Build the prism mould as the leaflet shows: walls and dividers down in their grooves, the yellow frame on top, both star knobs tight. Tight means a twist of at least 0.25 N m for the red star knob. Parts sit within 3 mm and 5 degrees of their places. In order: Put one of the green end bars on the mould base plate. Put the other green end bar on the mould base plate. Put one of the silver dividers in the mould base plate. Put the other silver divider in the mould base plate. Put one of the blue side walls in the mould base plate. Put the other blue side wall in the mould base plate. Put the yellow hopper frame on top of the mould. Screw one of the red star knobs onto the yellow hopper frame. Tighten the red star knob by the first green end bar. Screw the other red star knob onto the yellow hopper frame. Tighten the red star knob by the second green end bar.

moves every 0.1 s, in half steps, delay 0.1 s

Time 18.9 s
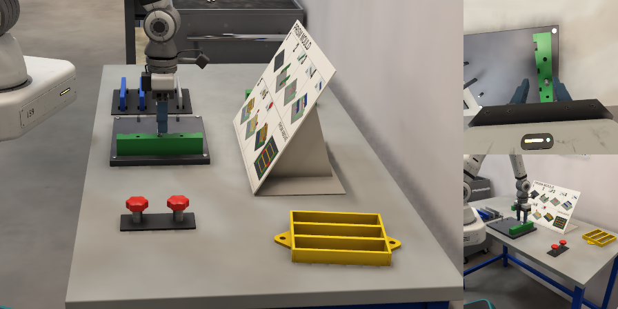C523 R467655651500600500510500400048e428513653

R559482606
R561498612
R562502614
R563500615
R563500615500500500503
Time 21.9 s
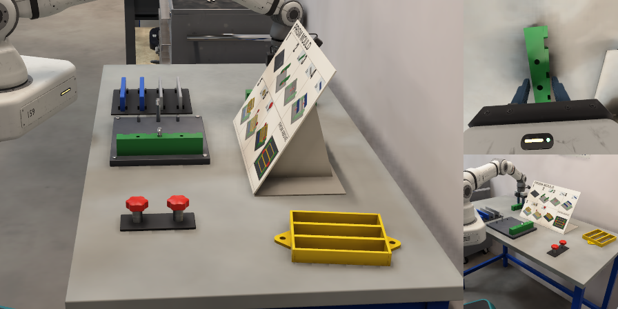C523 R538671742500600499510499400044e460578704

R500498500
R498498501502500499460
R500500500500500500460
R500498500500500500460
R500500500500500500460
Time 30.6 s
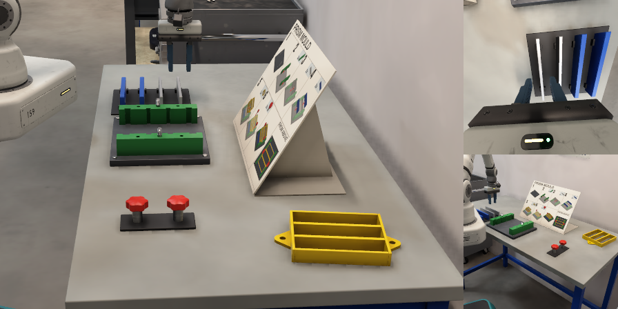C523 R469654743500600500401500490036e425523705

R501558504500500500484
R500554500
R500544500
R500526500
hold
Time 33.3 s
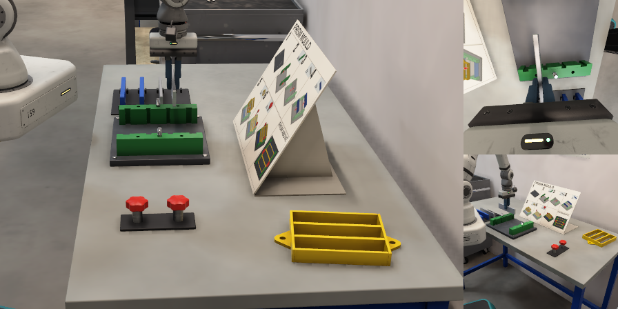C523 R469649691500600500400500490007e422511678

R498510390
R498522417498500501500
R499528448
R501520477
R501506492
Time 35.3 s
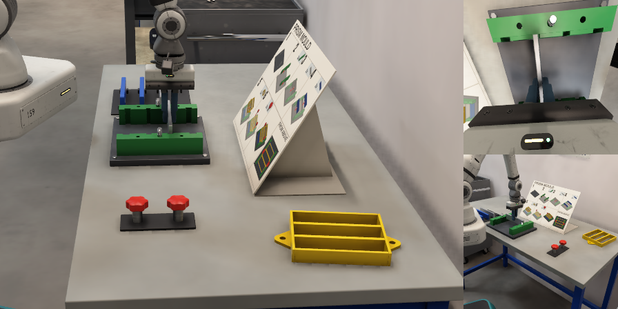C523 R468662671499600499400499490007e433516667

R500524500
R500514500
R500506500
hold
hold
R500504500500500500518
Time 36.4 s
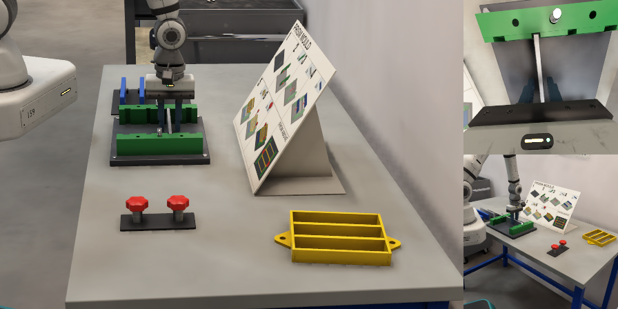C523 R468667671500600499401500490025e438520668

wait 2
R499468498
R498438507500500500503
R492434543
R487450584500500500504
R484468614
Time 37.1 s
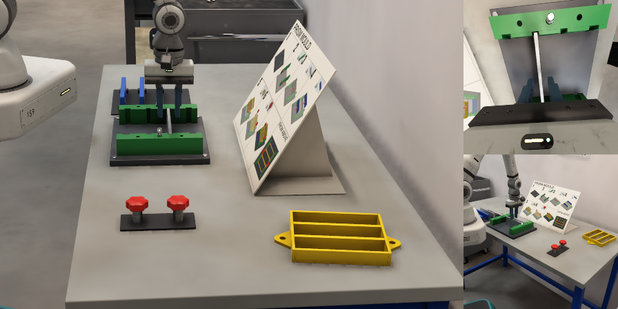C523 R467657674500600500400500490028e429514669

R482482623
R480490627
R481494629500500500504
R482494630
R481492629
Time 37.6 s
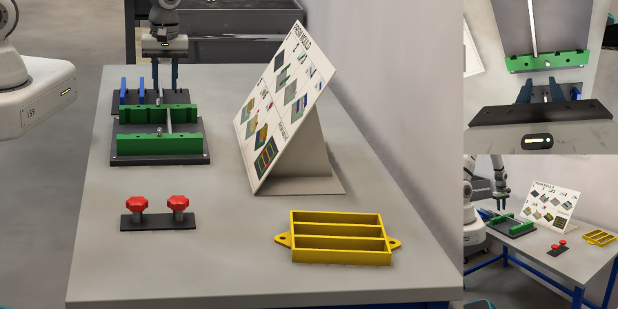C523 R463652707500600499400500490033e422512686

R481494626503500500500
R482498617
R487504594
R492508566502500499503
R495508534
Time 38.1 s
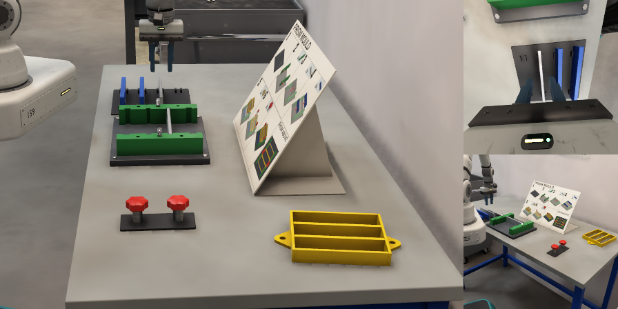C523 R458651738500600499401500490033e418516701

R498504511
hold
hold
hold
hold
R500524503
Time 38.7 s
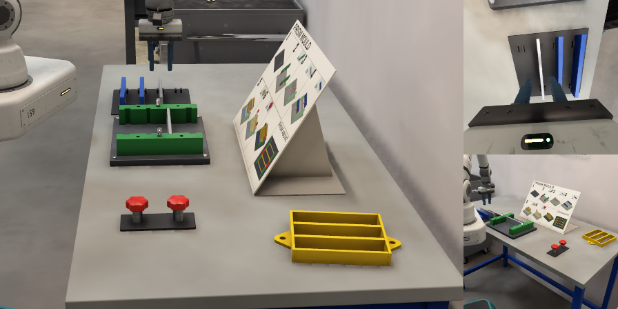C523 R457652742500600500400500490036e417518704

R499548506500500500493
R499560506
R500558503500500500483
R500552500
R500544500
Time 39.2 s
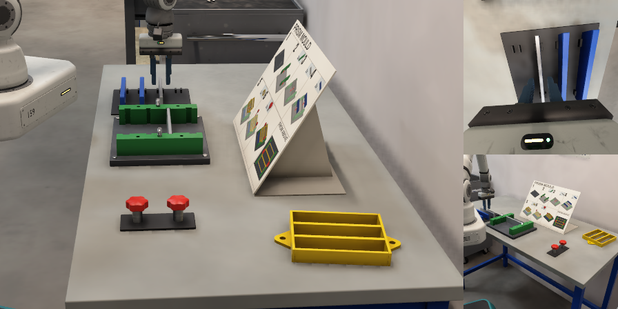C523 R457663743500600500400500490022e423524709

R498526501
hold
hold
R500498500500500500480
hold
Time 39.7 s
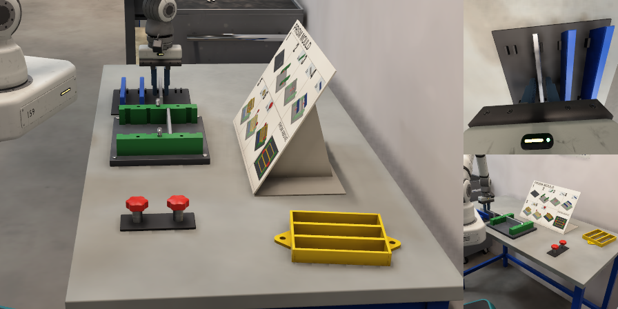C523 R457669743500600500400500490019e425528712

hold
hold
hold
hold
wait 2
R500470500
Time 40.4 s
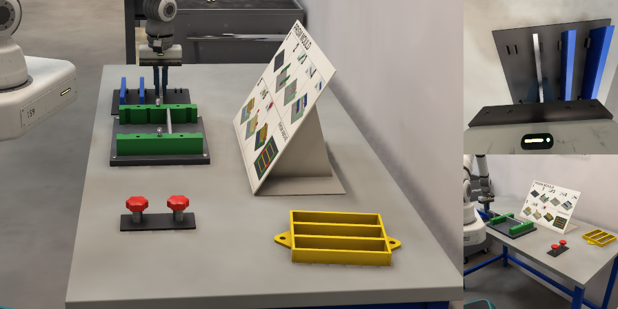C523 R457669743500600500400500490007e425528712

R499438496
R499414476
R499412451
R500434420
R499462394
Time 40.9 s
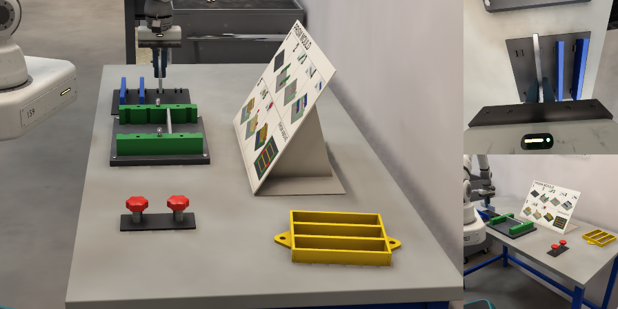C523 R457654738501600500401501490007e418517702

R498484380
R497496375
R498500372
R499500374
R499500374498500501500
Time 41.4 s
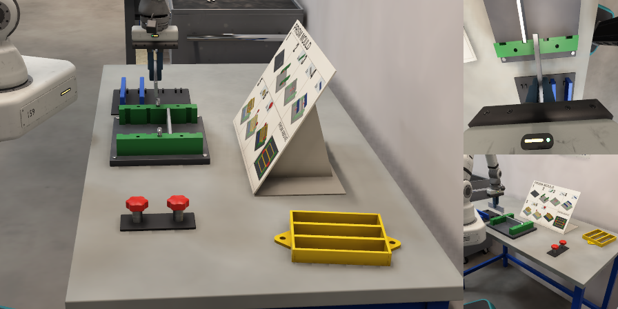C523 R457649707500600500400500490007e416509684

R499502374
R500506378500500500500
R498510390
R498520417
R501528447
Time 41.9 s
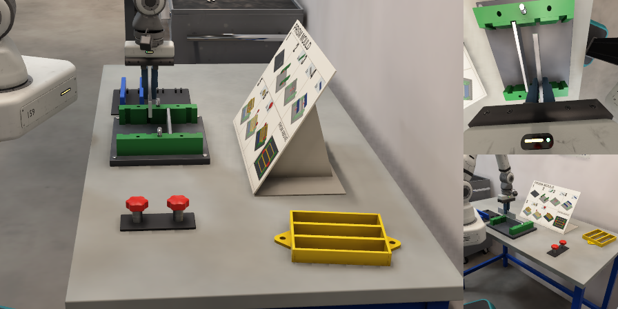C523 R456650675500600501400500490007e417506667

R501522474
hold
hold
hold
R499500508
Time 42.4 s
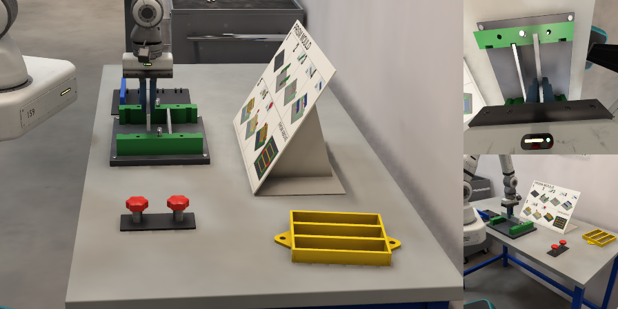C523 R456654667500600500400500490007e422508664

R499500516
R498504514
R499510506
R500512500
R502512499
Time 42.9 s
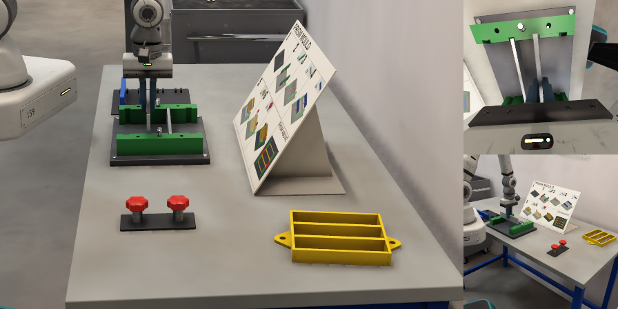C523 R456655670500600500400500490007e423509666

R500514500
R500516500
R500522500
R500530500
R500532500
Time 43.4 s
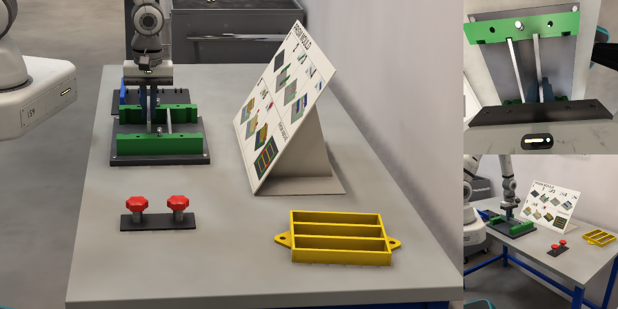C523 R456660670500600500400500490007e427512666

R500530500
R500522500
R500514500
R500506500
hold
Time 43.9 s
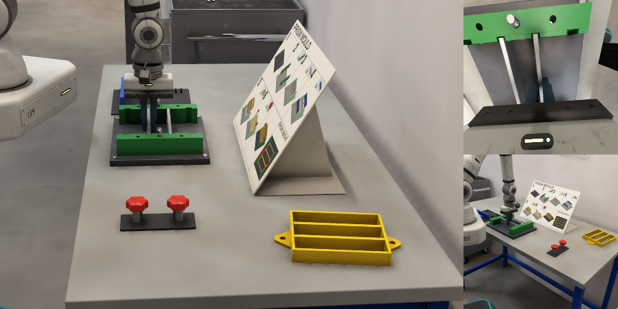C523 R456666670500600500401500490007e434517667

hold
R500504500500500500518
hold
hold
hold
hold
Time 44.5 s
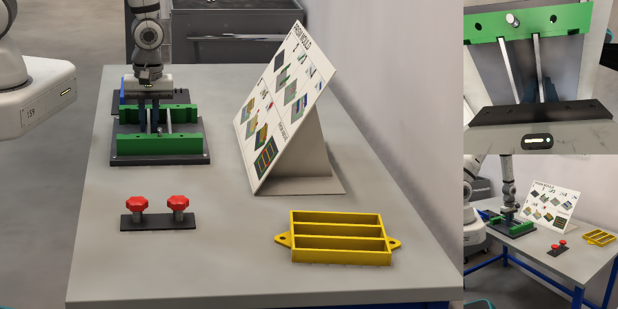C523 R456667670500600500401500490021e435517667

hold
hold
hold
R500474500
R498448504500500500503
R487438530
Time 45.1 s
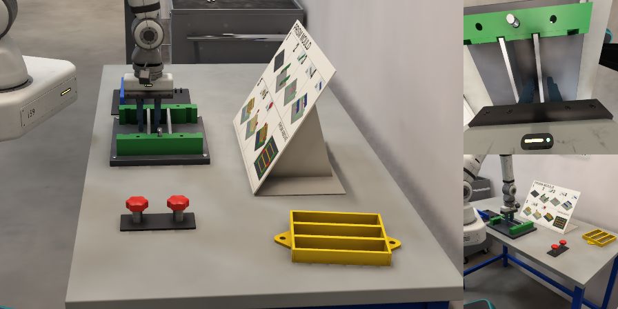C523 R456665670500600500401500490025e433516667

R478444561500500500504
R471462589
R465480601500500500503
R463492607
R462494610
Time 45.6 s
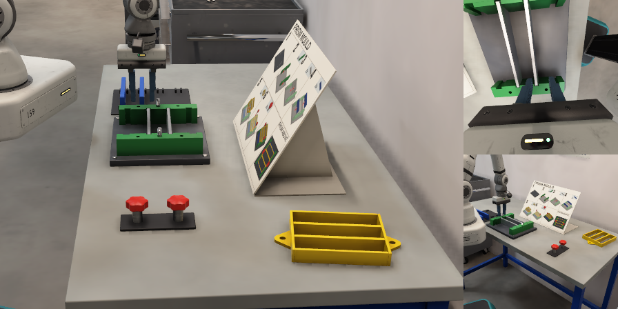C523 R450653687501600499401501490032e418507676

R462494610501500502500
R464494609501500502504
R462494610
R463494612
R464496606
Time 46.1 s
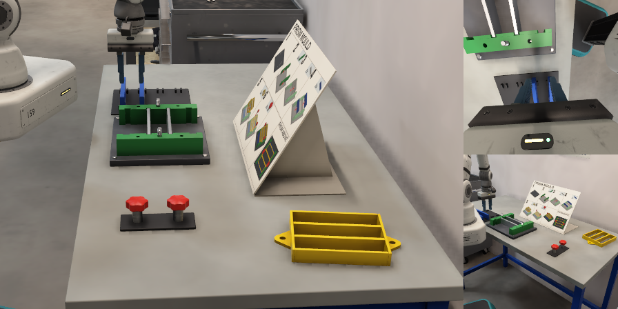C523 R440651716500600499401500490036e410508691

R467498597501500502504
R476504575
R484510552
R491508529
R497504510502500499500
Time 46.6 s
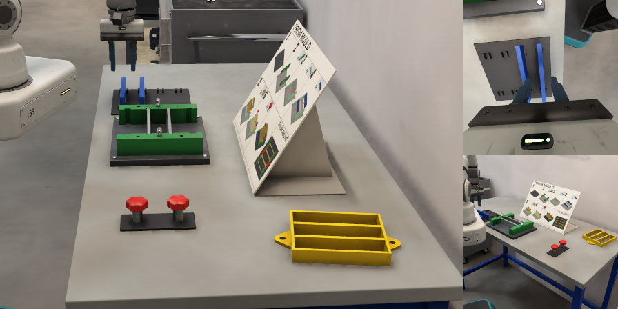C523 R433651738500600499401500490040e405511703

hold
R500500500
R501504502
R500524503
R498546504500500500493
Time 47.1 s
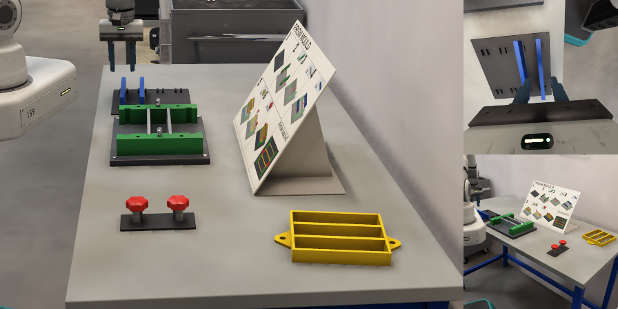C523 R432652740500600500401500490040e405512704

R499560506
R500560503500500500483
R498554501
R500544500
R500524500
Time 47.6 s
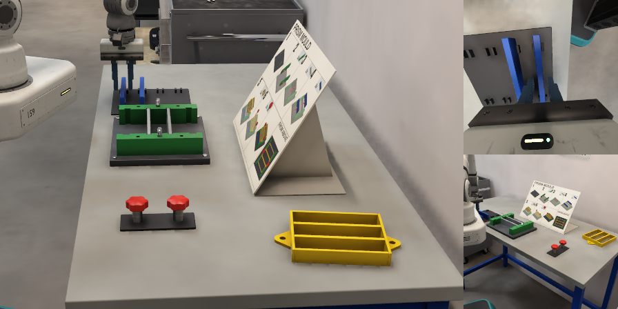C523 R432666740500600500400500490023e412521713

R500508500
hold
R500500500500500500476
hold
hold
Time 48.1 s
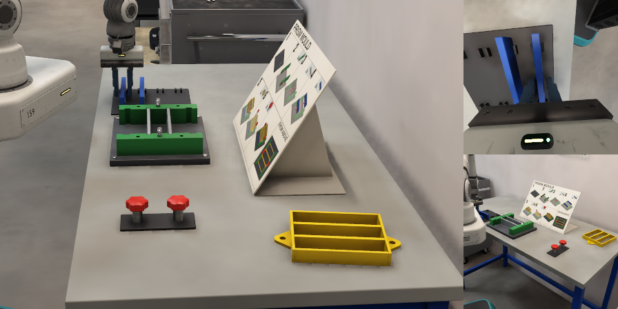C523 R432670740500600500401500490021e413523715

hold
hold
hold
R499470498
R492442499500496500500
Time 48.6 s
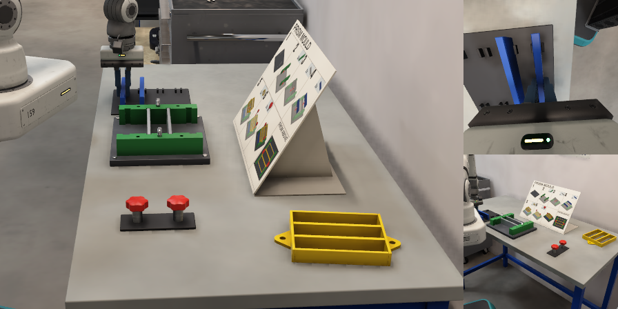C523 R432669740500600500400500490012e413523715

R456432495500478500500
R420442492500460500500
R394456491500450500500
R383468490498444501500
R384476488498444501500
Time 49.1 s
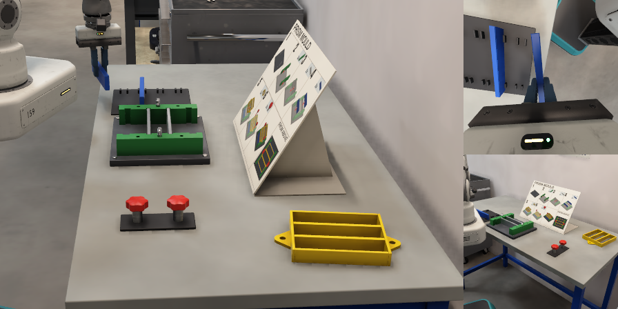C523 R414655739501600500408501461012e399511707

R391480491498448501500
R414490491498458501500
R438500494498470501500
R468502497501484502500
R490500500501494502500
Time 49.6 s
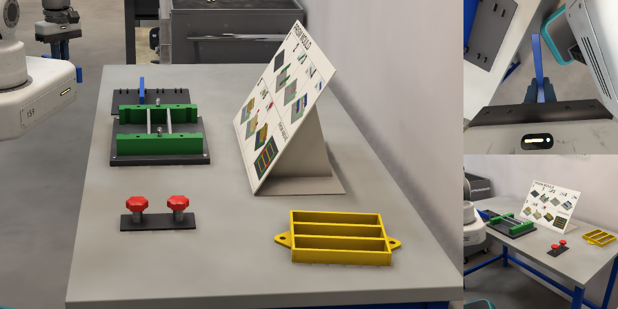C523 R391652737501600499429500429012e383506705

hold
hold
hold
B500500496
B500500487
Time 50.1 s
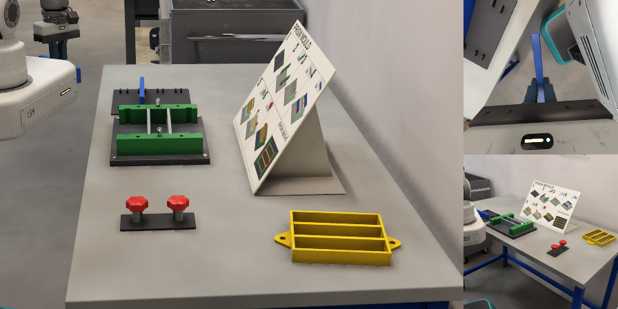C523 R391652737501600499430500429012e383506705

B500500474
B500500459
R502500499 B499501446
B499501434
R502498499 B499501422
